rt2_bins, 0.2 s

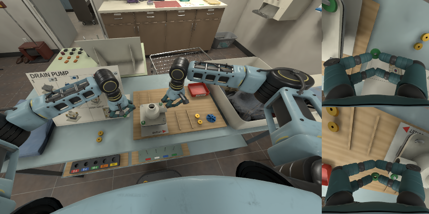R 460 -132 116, 0 0 -100, -32 95 1, 0, tips 19 -6 108, 19 6 108, -19 13 108, -19 -14 108. L 452 135 102, 1 0 -100, -33 95 0, 10, tips 19 13 109, 19 -13 108, -19 -6 108, -19 6 108. Base. Head -9 54. Camera 126 -11 583, 57 -9 -82, -15 -99 0

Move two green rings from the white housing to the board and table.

0 149 115 105 128 128 101 255 128 128 128 128 128 128 128 128 128 128 128 128 117 148 104 127 128 101 255 128 128 128 128 128 128 128 128 128 128 128 128 128 128 128 128 128
